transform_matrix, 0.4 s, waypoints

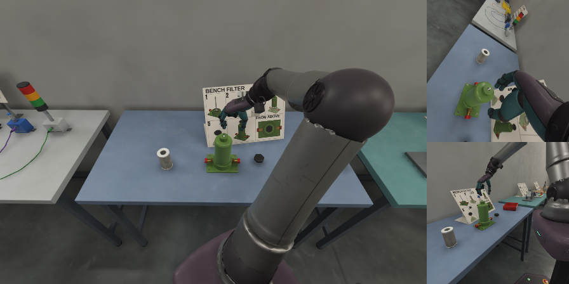R 461 -210 243, 0 -1 -100, 71 71 -1, 52, tips 15 13 124, 23 80 125, 6 81 125, -10 40 66, -21 39 60. Base. Camera 12 115 742, 60 -32 -73, -47 -88 0
matrix: -0.709 0.705 -0.002 0.461 0.705 0.709 -0.007 -0.210 -0.004 -0.006 -1.000 0.243; gripper: 0.052; thumb: 0.015 0.013 0.124; index: 0.023 0.080 0.125; middle: 0.006 0.081 0.125; ring: -0.010 0.040 0.066; little: -0.021 0.039 0.060
base: 0.000 0.000 0.000

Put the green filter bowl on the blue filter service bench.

matrix: -0.709 0.705 -0.001 0.475 0.705 0.709 -0.003 -0.176 -0.002 -0.003 -1.000 0.198; thumb: 0.015 0.013 0.125; index: 0.024 0.080 0.126; middle: 0.006 0.080 0.126; little: -0.021 0.039 0.059
